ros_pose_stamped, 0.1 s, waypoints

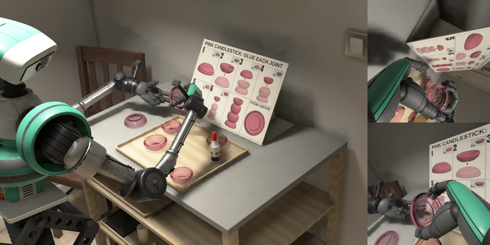R 630 -30 978, -3 87 -49, 96 16 24, 77, tips 15 0 124, 23 92 125, 6 93 125, -10 42 56, -22 42 51. L 654 68 966, -1 -94 34, -57 28 77, 96, tips 16 12 123, 24 -106 124, 6 -106 126, -10 -41 66, -22 -39 59. Base. Camera -416 -1325 1821, 55 67 -50, 74 -67 -9
right_pose: {position: {x: 0.6297, y: -0.0296, z: 0.9776}, orientation: {x: -0.510, y: -0.697, z: -0.398, w: 0.309}}
right_gripper: {position: 0.0773}
right_thumb: {thumb_x: 0.0147, thumb_y: 0.0001, thumb_z: 0.1244}
right_index: {index_x: 0.0234, index_y: 0.0922, index_z: 0.1250}
right_middle: {middle_x: 0.0061, middle_y: 0.0927, middle_z: 0.1251}
right_ring: {ring_x: -0.0104, ring_y: 0.0423, ring_z: 0.0561}
right_little: {little_x: -0.0221, little_y: 0.0421, little_z: 0.0508}
left_pose: {position: {x: 0.6540, y: 0.0685, z: 0.9664}, orientation: {x: 0.547, y: -0.175, z: 0.244, w: 0.781}}
left_gripper: {position: 0.0960}
left_thumb: {thumb_x: 0.0155, thumb_y: 0.0122, thumb_z: 0.1231}
left_index: {index_x: 0.0235, index_y: -0.1056, index_z: 0.1243}
left_middle: {middle_x: 0.0058, middle_y: -0.1065, middle_z: 0.1256}
left_ring: {ring_x: -0.0098, ring_y: -0.0407, ring_z: 0.0659}
left_little: {little_x: -0.0215, little_y: -0.0394, little_z: 0.0592}
base: {forward: 0.0000, left: 0.0000, turn_left: 0.000}

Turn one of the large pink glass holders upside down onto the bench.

right_pose: {position: {x: 0.6481, y: -0.0057, z: 0.9904}, orientation: {x: -0.500, y: -0.654, z: -0.451, w: 0.345}}
right_gripper: {position: 0.0629}
right_thumb: {thumb_x: 0.0160, thumb_y: 0.0178, thumb_z: 0.1248}
right_index: {index_x: 0.0228, index_y: 0.0821, index_z: 0.1255}
right_middle: {middle_x: 0.0061, middle_y: 0.0856, middle_z: 0.1243}
right_ring: {ring_x: -0.0106, ring_y: 0.0425, ring_z: 0.0560}
right_little: {little_x: -0.0217, little_y: 0.0421, little_z: 0.0506}
left_pose: {position: {x: 0.6533, y: 0.0684, z: 0.9670}, orientation: {x: 0.548, y: -0.177, z: 0.245, w: 0.780}}
left_thumb: {thumb_x: 0.0146, thumb_y: 0.0115, thumb_z: 0.1233}
left_index: {index_x: 0.0235, index_y: -0.1058, index_z: 0.1243}
left_middle: {middle_x: 0.0058, middle_y: -0.1059, middle_z: 0.1255}
left_ring: {ring_x: -0.0098, ring_y: -0.0407, ring_z: 0.0660}
left_little: {little_x: -0.0208, little_y: -0.0393, little_z: 0.0574}
base: {forward: -0.0001, left: -0.0002, turn_left: -0.001}
